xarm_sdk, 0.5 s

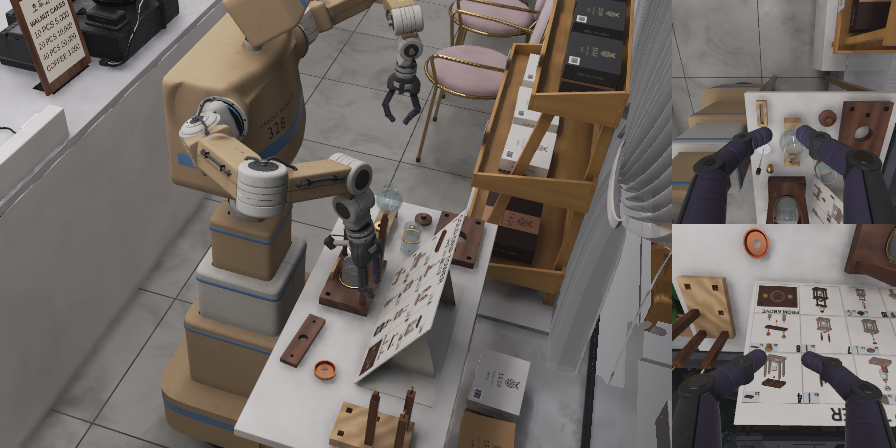R 428 -313 273, 26 2 -97, -1 100 2, 32, tips 0 -24 146, 0 24 146. L 318 348 281, 0 0 -100, 100 4 0, 21, tips 0 19 146, 0 -19 147. Base. Camera 650 -1474 1483, -20 72 -66, 95 31 5
right.set_servo_cartesian([428.2, -312.5, 273.1, 178.9, 14.9, -179.9])
right.set_gripper_position(216)
right.move_thumb(0.0, -24.4, 145.7)
right.move_index(0.0, 24.3, 146.4)
left.set_servo_cartesian([318.2, 348.2, 280.8, -179.9, -0.1, 92.3])
left.set_gripper_position(145)
left.move_thumb(0.0, 19.4, 146.0)
left.move_index(0.0, -18.7, 146.8)
base.move(0.0, 0.0, 0.0)

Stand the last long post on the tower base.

right.set_servo_cartesian([468.0, -435.3, 263.2, 179.5, 14.8, -179.8])
right.set_gripper_position(215)
right.move_thumb(0.0, -24.6, 145.7)
right.move_index(0.0, 24.4, 146.3)
left.set_servo_cartesian([318.2, 347.8, 281.0, -179.9, -0.1, 92.3])
left.set_gripper_position(144)
left.move_thumb(0.0, 19.5, 146.0)
left.move_index(0.0, -17.9, 146.3)
